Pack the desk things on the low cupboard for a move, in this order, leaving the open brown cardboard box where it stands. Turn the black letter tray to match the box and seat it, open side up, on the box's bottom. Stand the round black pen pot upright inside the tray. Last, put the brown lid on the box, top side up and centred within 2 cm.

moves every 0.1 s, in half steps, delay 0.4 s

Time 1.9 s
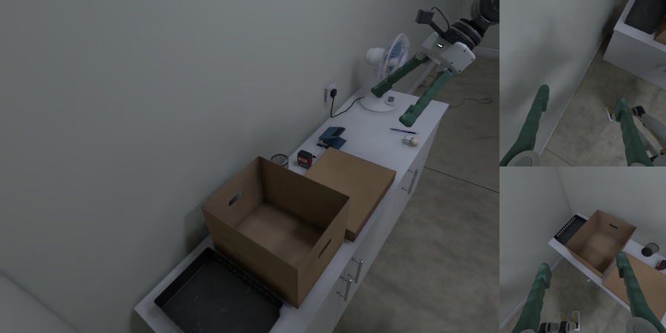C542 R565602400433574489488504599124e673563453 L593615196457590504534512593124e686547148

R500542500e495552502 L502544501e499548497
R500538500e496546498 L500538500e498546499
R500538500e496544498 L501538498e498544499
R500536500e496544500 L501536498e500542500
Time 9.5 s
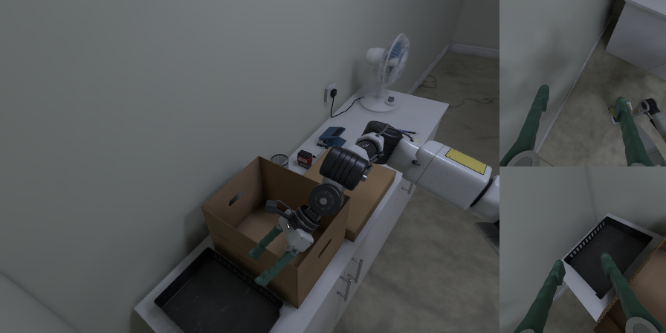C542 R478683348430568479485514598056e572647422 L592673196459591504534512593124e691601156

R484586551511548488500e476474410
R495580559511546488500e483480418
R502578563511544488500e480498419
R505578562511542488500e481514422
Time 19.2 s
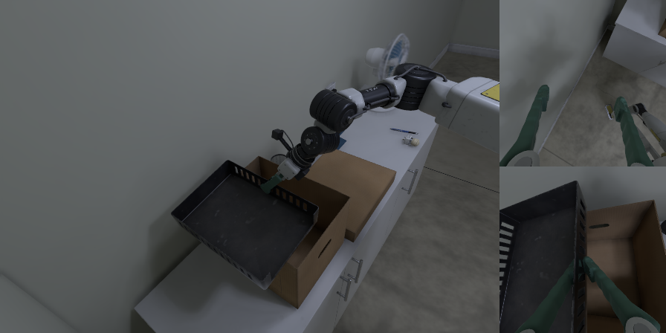C542 R493673416441579517550519584002e596611441 L592626196459591504534511593124e691552156

R547514555507502495500
R524518527517502486500
R503522499525500479500
R488526484526500478500e415482456 L497502496
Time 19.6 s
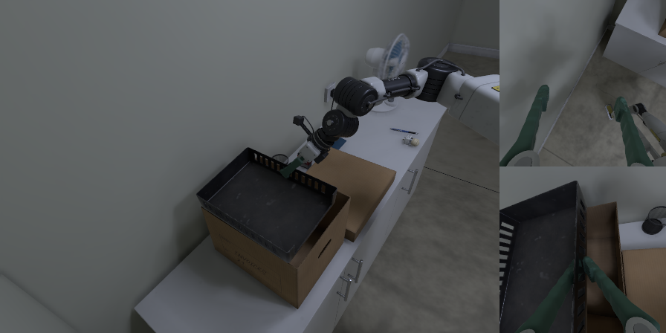C542 R509676434440579514549522584002e617615455 L592626196459591504534511593124e691552156

R484540483524500481500e415474447
R491554488519500485500e431478456
R498568492511500492500e457496470 Le501496498
R501576498506500497500e477516483
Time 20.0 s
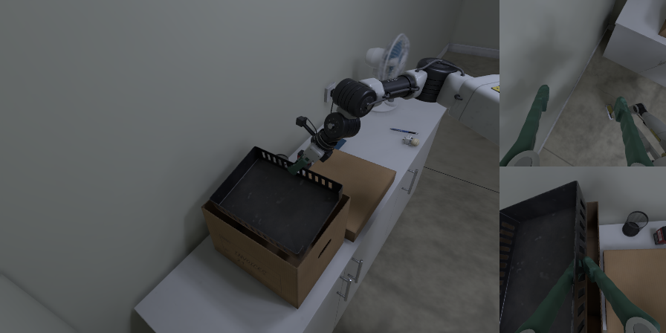C542 R513681439450583526551504586003e616616455 L592626196459591504534511593124e691552156

R496578495
R503592499502498496500 L500508500
R497580496
R501580498500502500500 L500498500
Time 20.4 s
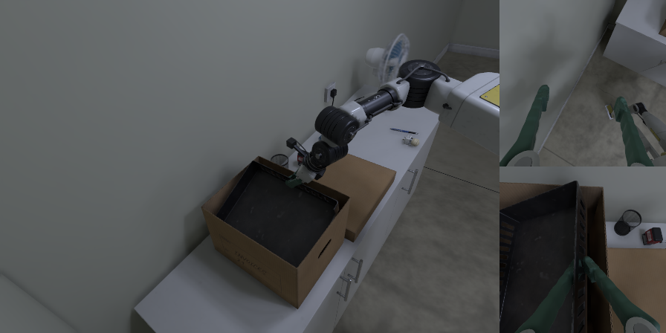C542 R511695436459583538551486585002e600612445 L592625196458591504534512593124e691552157

R504574500502506501500
R505570503501510503500
R506566506499514506500
R509564509499516506500
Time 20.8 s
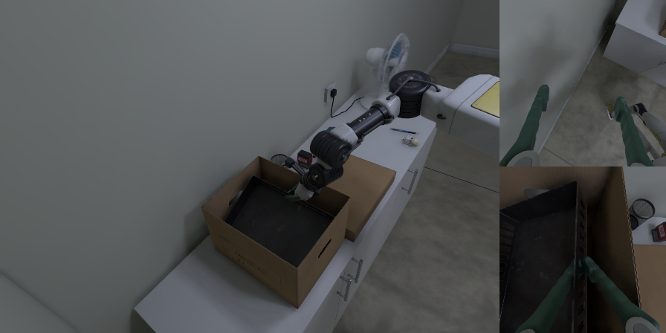C542 R511715436462583540551483584002e596621442 L592626196459591504534511593124e691552156

R509560509499516506500
R506560506499516506500
R504558502496514507500
R501554498494512506500
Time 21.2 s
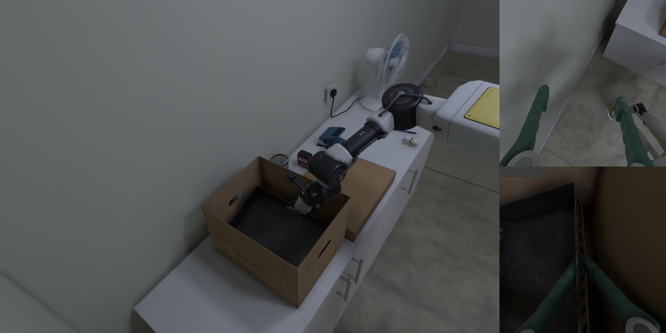C542 R512730438464582545560484578002e593628439 L592626196459591504534511593124e691552156

R500546500495510504500
R502534501499506502516
R501518498
R501504498
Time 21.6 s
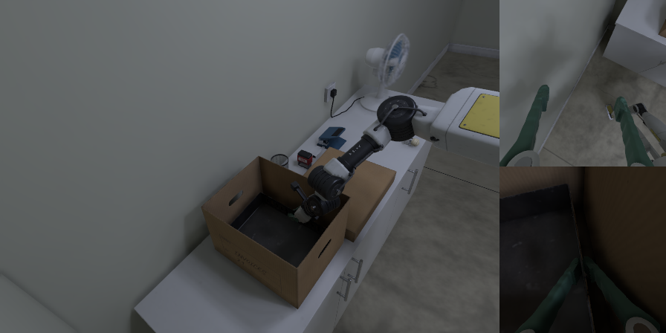C542 R513741439465581546568489572002e591634436 L592626196459591504534511593124e691552156

hold
hold
hold
R500500500500502500500
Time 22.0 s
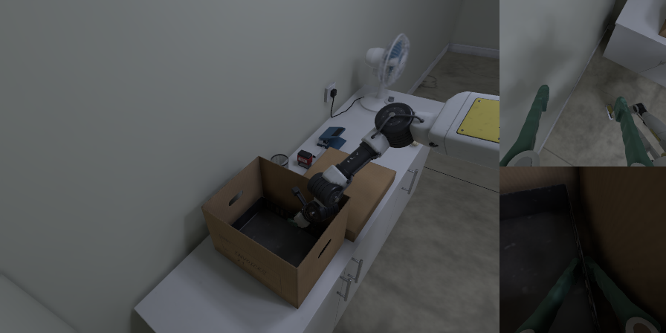C542 R513748438465582546572491569011e590638434 L592626196459591504534511593124e691552156

hold
hold
R504482497
R506462494
R507434490
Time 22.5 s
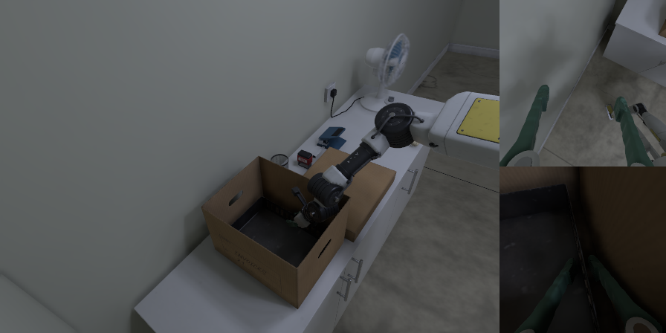C542 R513747438466581547572491569022e590638434 L592626196459591504534511593124e691552156

R507410488e509454516
R498394495500498500500e509446516
R488388501e511448517
R486388509500498500500e512454516
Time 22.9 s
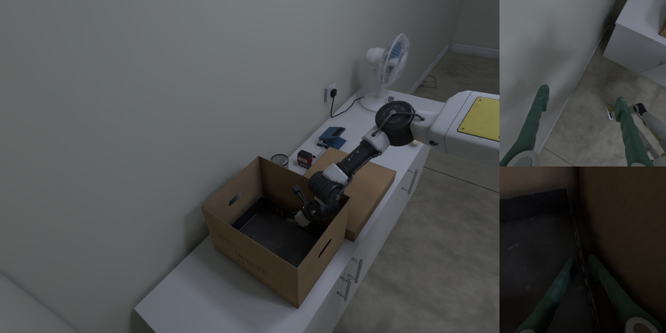C542 R514742438466581547572490569022e591635436 L592626196459591504534511593124e691552156

R478384511501498503500e511454513
R477384513501498503500e509452509
R480386512500498500506
R486386522502496501500
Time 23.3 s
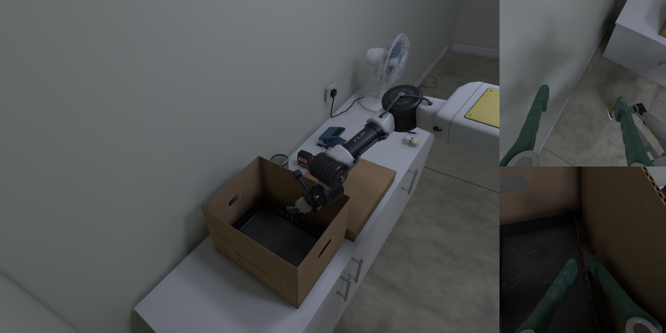C542 R513719437464581546571492570022e594623441 L592626196459591504534511593124e691552156

R492392536501496503525
R505408562499494506500e552462535
R520428586499492506539e574472552
R533452599499490506500e589498557
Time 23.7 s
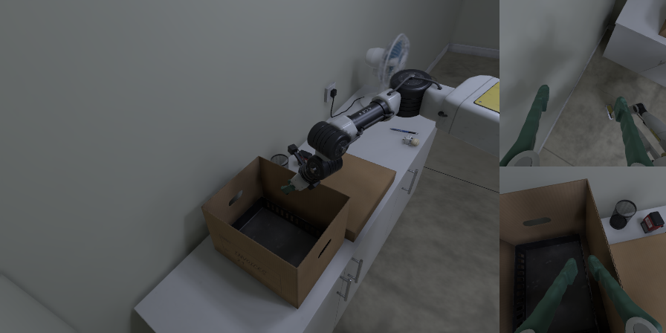C542 R509693439462581545569493572028e597614443 L592626196459591504534511593124e691552156

R537472609500490509536e601518557
R535500612500492509500e599528549
R528522608501492507520
R518552601500494504500
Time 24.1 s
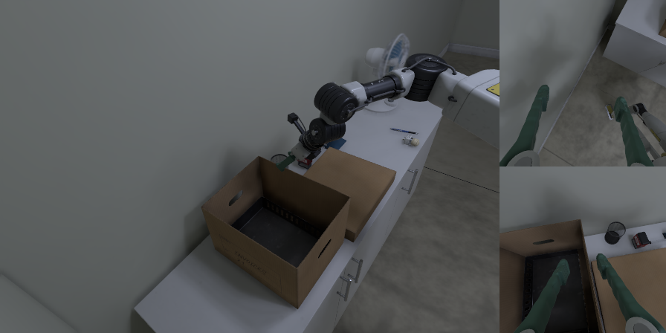C542 R511675454456579542565496576067e612609452 L592625196459591504534511593124e691552156

R509576589500496504507
R499592574
R492604561501498503500
R486610551
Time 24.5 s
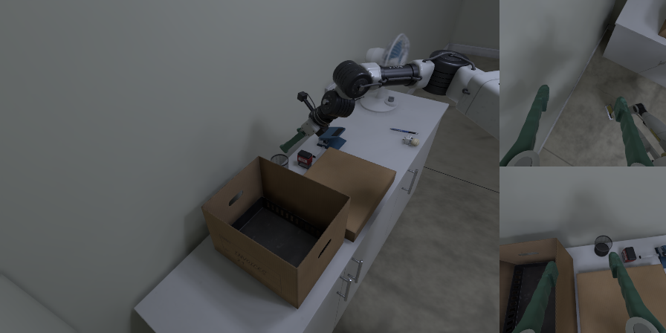C542 R518675475450577539561499579103e627613459 L592625196459591504534511593124e691552156

R485610544
R486604538
R488592535
R491568525e463520485
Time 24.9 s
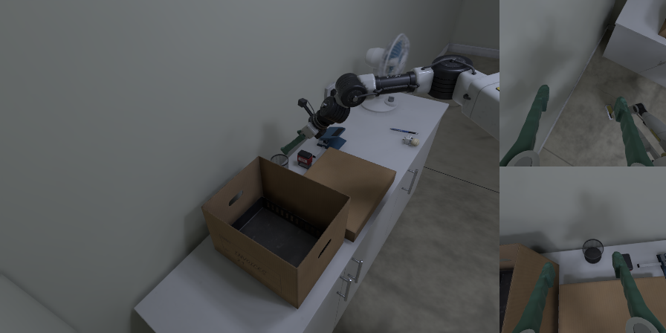C542 R518697494448577538559500581110e629620460 L592625196459591504534511593124e691552156

R495546513e474512488
R495522504e488508493
Re495500497
hold
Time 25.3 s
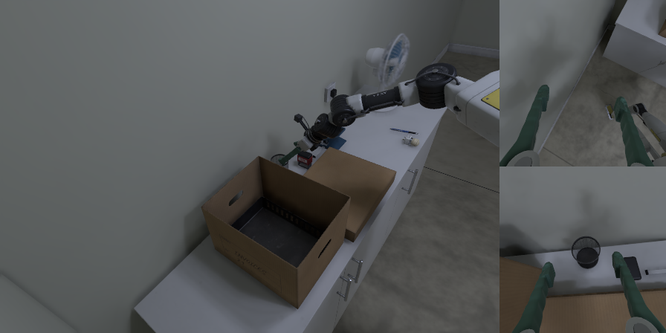C542 R515718503448577538559500581110e621625457 L592626196459591504534511593124e691552156

hold
R491516504502500501500
R481530510501502503500
R473544517503502504500
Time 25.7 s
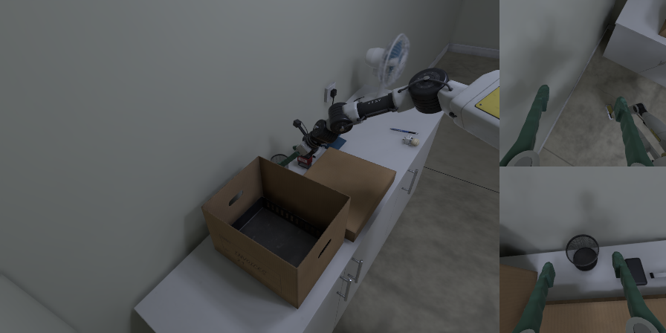C542 R515722504448576538559500581110e619625456 L592626196459591504534511593124e691552156

R467550523504502505500
R466556525504502505500
R466554525503504504500
R472544519503504504500
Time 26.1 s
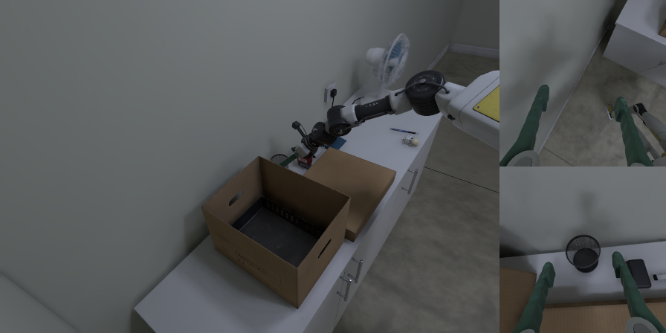C542 R513725505447576538559500580110e615627454 L592625196459591504534511593124e691552156

R480530512
R491516509
hold
R500500500502500501500
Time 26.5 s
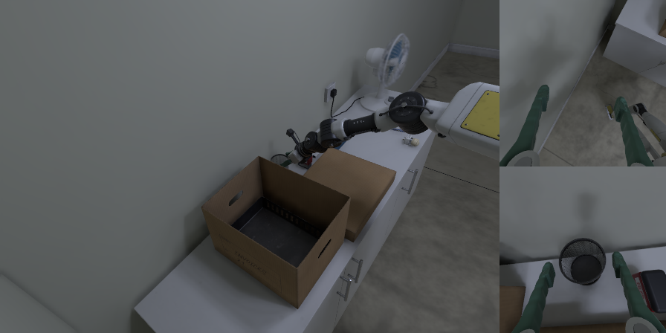C542 R505738511446573541561501579110e600643442 L592625196459591504534511593124e691552156

R500500500502500501460
R500500500502500501460
R500500500500500500460
R500500500500500500460
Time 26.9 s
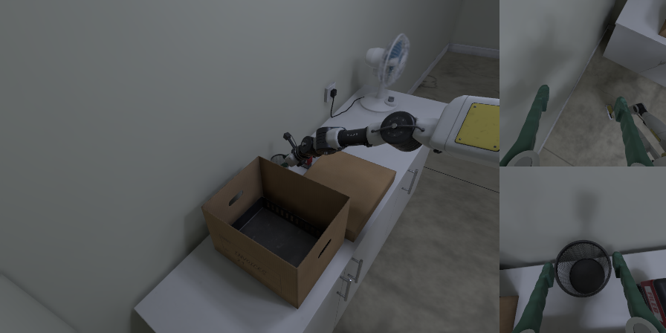C542 R503741512446573542561500579110e598647438 L592626196459591504534511593124e691552156

R500500500500500500471
hold
hold
hold
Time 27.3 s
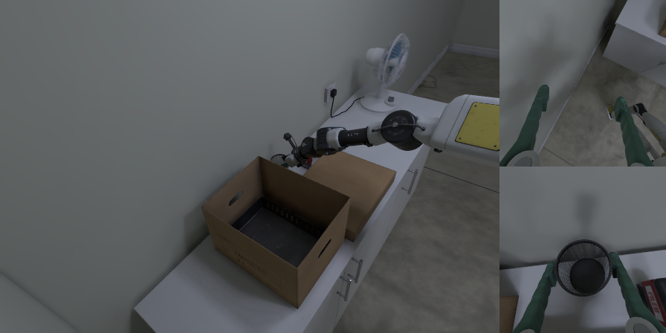C542 R503741512445572542561500579084e598647438 L592626196459591504534511593124e691552156

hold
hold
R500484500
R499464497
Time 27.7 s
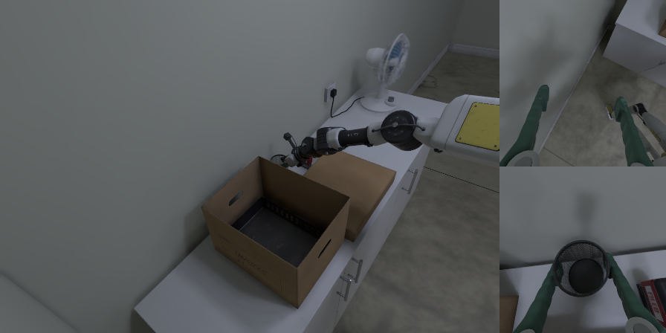C542 R503741512445572542561500579077e598647438 L592626196459591504534511593124e691552156

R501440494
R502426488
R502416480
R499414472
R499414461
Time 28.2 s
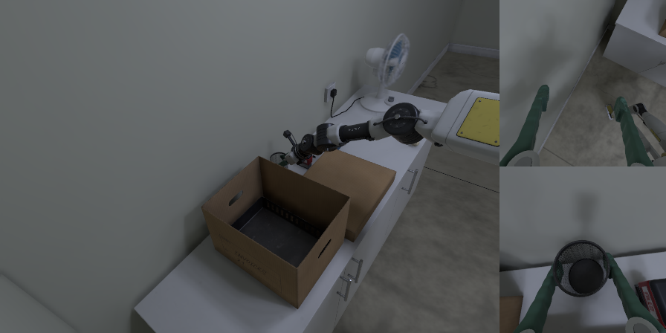C542 R503734512445572543561500579079e602639444 L592626196459591504534511593124e691552156

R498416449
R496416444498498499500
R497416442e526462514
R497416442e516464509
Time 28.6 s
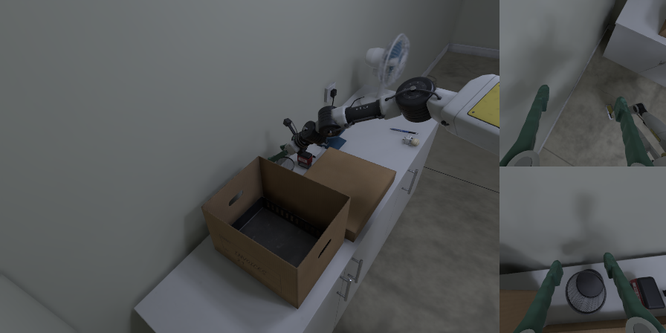C542 R503717507445572543561500579080e608628450 L592626196459591504534511593124e691552156

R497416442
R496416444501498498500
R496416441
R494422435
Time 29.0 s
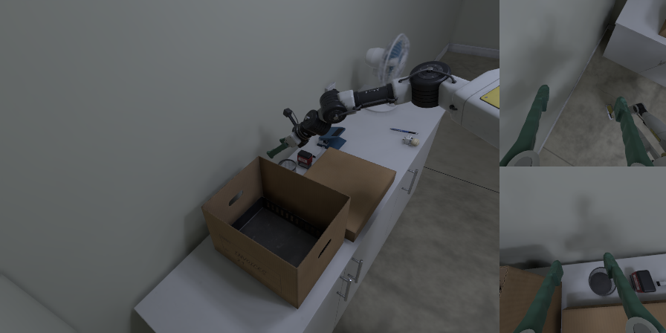C542 R502699495444572542560500580079e616619455 L592626196459591504534511593124e691552156

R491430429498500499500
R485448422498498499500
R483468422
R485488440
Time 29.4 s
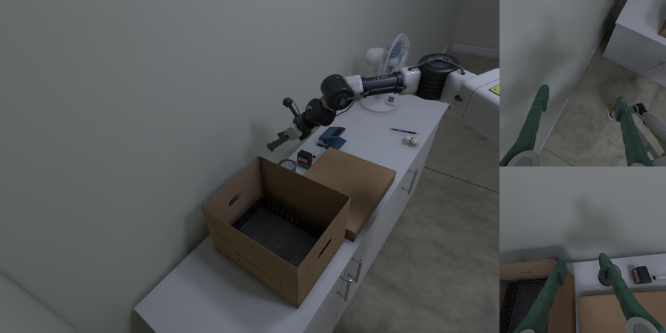C542 R502678480444572542559500580062e618613456 L592625196459591504534511593124e691552156

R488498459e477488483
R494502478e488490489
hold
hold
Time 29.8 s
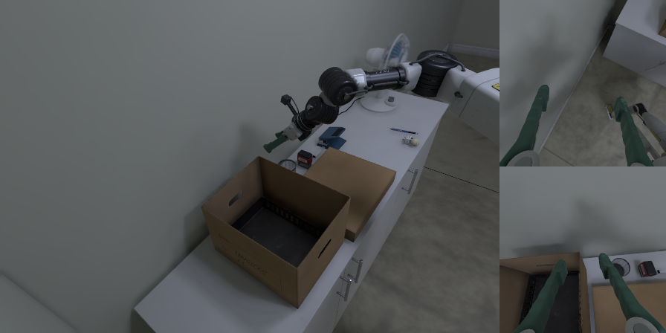C542 R499670465443572541559500581062e613609453 L592626196459591504534511593124e691552156

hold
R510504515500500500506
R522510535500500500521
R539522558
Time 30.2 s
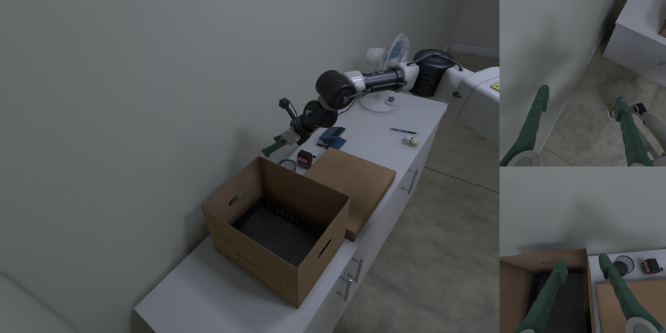C542 R498670462444572541559500581062e611608452 L592626196459591504534511593124e691552156

R550534575498502499530
R556550582498504499500
R555564580499504497512
R550582568499506497500
